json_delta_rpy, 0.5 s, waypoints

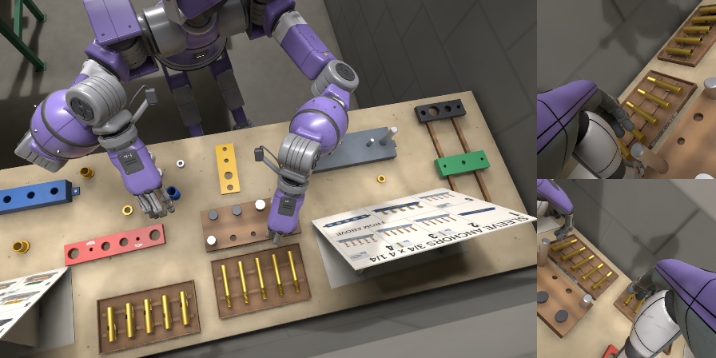R 480 -227 249, 0 0 -100, 100 0 0, 96, tips 15 -12 123, 21 106 124, 4 106 125, -13 107 122. L 638 -14 141, 0 0 -100, -82 57 0, 40, tips 15 -19 124, 23 -74 126, 7 -74 126, -10 -40 66. Base. Camera 748 -120 920, -27 16 -95, 41 91 4

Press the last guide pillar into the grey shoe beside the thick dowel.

{"left": {"position": {"x": 0.7, "y": -0.7, "z": -36.3}, "rotation": {"roll": -0.1, "pitch": -0.1, "yaw": 0.0}, "grip": 0.42, "thumb": {"thumb_x": -0.1, "thumb_y": -0.1, "thumb_z": 0.0}, "middle": {"middle_x": -0.1, "middle_y": 0.4, "middle_z": 0.0}, "ring": {"ring_x": 0.0, "ring_y": -0.2, "ring_z": -0.4}}}
